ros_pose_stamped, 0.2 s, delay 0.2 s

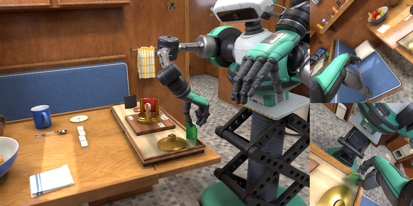R 394 83 103, 0 0 -100, -100 -2 0, 18, tips 15 31 125, 24 63 126, 7 65 125, -10 40 66, -22 39 59. L 410 400 300, 0 0 -100, -100 0 0, 96, tips 15 12 123, 21 -106 124, 4 -106 125, -13 -107 122, -28 -104 102. Base. Camera 807 832 471, -31 -89 -32, -94 35 -5
right_pose: {position: {x: 0.3937, y: 0.0829, z: 0.1026}, orientation: {x: 0.713, y: -0.701, z: 0.002, w: 0.000}}
right_gripper: {position: 0.0183}
right_thumb: {thumb_x: 0.0147, thumb_y: 0.0308, thumb_z: 0.1247}
right_index: {index_x: 0.0235, index_y: 0.0635, index_z: 0.1257}
right_middle: {middle_x: 0.0068, middle_y: 0.0647, middle_z: 0.1253}
right_ring: {ring_x: -0.0096, ring_y: 0.0403, ring_z: 0.0659}
right_little: {little_x: -0.0217, little_y: 0.0393, little_z: 0.0592}
left_pose: {position: {x: 0.4100, y: 0.4000, z: 0.3004}, orientation: {x: 0.707, y: -0.707, z: 0.000, w: 0.000}}
left_gripper: {position: 0.0960}
left_thumb: {thumb_x: 0.0151, thumb_y: 0.0120, thumb_z: 0.1231}
left_index: {index_x: 0.0211, index_y: -0.1057, index_z: 0.1242}
left_middle: {middle_x: 0.0040, middle_y: -0.1062, middle_z: 0.1253}
left_ring: {ring_x: -0.0125, ring_y: -0.1069, ring_z: 0.1215}
left_little: {little_x: -0.0281, little_y: -0.1044, little_z: 0.1022}
base: {forward: 0.0000, left: 0.0000, turn_left: 0.000}

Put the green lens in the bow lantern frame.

right_pose: {position: {x: 0.3937, y: 0.0823, z: 0.0930}, orientation: {x: 0.713, y: -0.702, z: 0.002, w: -0.001}}
right_gripper: {position: 0.0033}
right_thumb: {thumb_x: 0.0148, thumb_y: 0.0388, thumb_z: 0.1247}
right_index: {index_x: 0.0236, index_y: 0.0542, index_z: 0.1258}
right_middle: {middle_x: 0.0068, middle_y: 0.0571, middle_z: 0.1253}
right_ring: {ring_x: -0.0096, ring_y: 0.0403, ring_z: 0.0660}
right_little: {little_x: -0.0215, little_y: 0.0399, little_z: 0.0592}
left_pose: {position: {x: 0.4099, y: 0.3999, z: 0.3005}, orientation: {x: 0.707, y: -0.707, z: 0.000, w: 0.000}}
